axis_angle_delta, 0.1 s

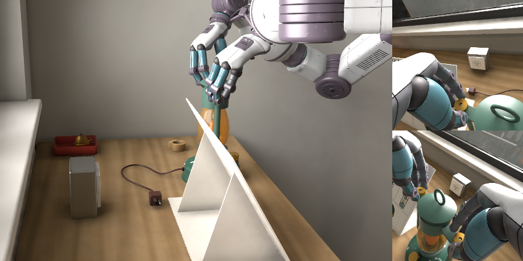R 599 -364 262, -14 24 -96, 86 50 0, 20, tips 21 36 154, 33 75 154, 9 78 155. L 600 -206 260, 20 -19 -96, -70 -71 0, 19, tips 22 -38 154, 34 -79 155, 9 -76 155. Base. Camera 823 1136 598, -11 -95 -30, -99 11 3

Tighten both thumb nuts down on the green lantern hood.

right position: 0.0 0.0 0.0; gripper: 0.4; thumb: 0.1 1.1 -0.3; index: 0.0 -0.2 -0.1; middle: -0.1 -0.5 -0.3
left position: 0.0 0.0 0.0; rotation: 0.07 0.58 -0.81 0.1; gripper: 0.2; thumb: 0.1 -1.0 -0.3; index: -0.1 0.6 -0.2; middle: 0.0 0.3 -0.2
base: 0.0 0.0 0.0
